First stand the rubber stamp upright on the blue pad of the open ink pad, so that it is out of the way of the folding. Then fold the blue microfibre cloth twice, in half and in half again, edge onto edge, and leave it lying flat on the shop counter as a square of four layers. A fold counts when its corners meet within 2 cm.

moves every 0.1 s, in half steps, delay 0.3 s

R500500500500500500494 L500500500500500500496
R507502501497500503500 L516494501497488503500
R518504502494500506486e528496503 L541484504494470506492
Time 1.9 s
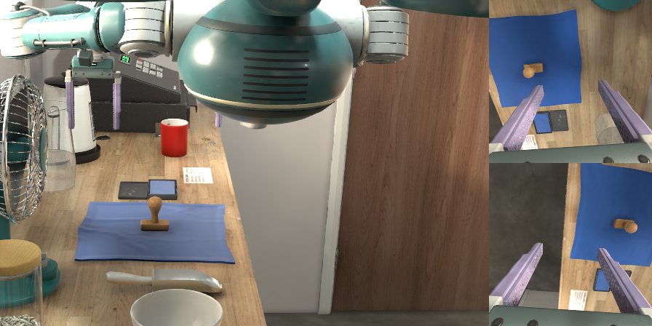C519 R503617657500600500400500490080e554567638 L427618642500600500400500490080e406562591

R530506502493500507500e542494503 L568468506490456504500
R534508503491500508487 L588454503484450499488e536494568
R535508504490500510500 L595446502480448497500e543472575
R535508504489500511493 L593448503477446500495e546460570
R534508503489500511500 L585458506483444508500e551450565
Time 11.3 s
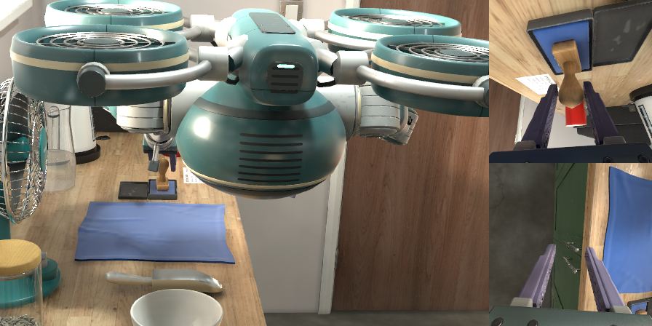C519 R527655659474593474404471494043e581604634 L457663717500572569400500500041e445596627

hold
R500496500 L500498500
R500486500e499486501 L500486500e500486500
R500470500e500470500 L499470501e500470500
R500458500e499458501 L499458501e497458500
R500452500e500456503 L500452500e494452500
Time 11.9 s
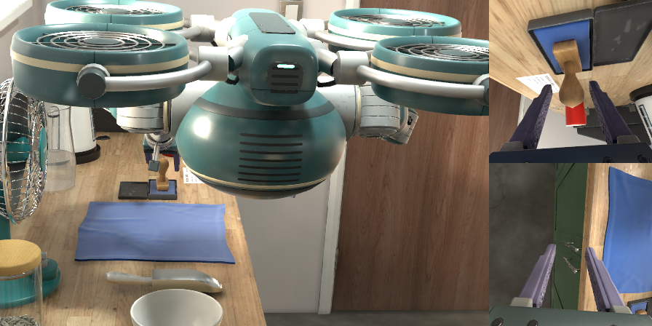C519 R527655659474593474404471494043e581604634 L457663717500572569400500500053e445596627

R500456500e499460501 L499456499e496456499
R500458500e499460501 L500458500e499460499
R500460500e499458501 L501460499e500460500
R500460500e500458500 L500460500e500460500
R500458500e500458500 L500458500e500456500
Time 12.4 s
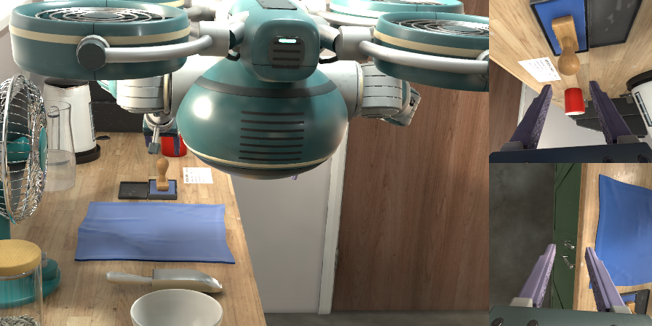C519 R527642659474593474404471494043e581592634 L457651717500572569400500499053e444584627

R500460500e499460501 L500460500e500458500
R500460500e499460501 L500462500e500460500
R500464500e497462500 L500464500e500464500
R500472500e499464499 L500472500e506470500
L500486500
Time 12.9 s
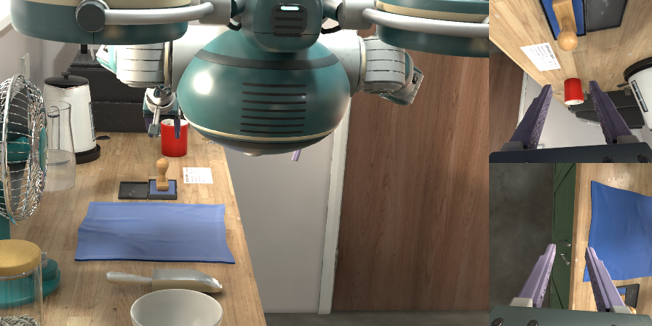C519 R527632659474593474404471494043e581583634 L457641717500572569400500500053e444575627

hold
hold
hold
hold
R487514499494516494500 L499500490492486494500
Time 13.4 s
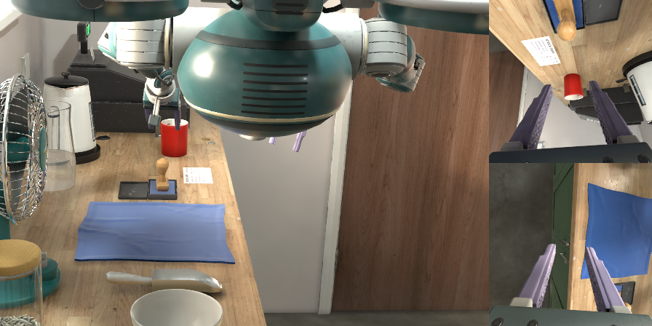C519 R527628659474593474404471494043e581577634 L457636717500572569400500500053e445569627

R472532497490532487500 L496502479482468487497
R459544496486540486500 L492504460477456489500
R456546496483544486500 L485506442476452493500
R453548496482544484500 L475510424476450496500
R453550496480544483500 L468518408477448497497
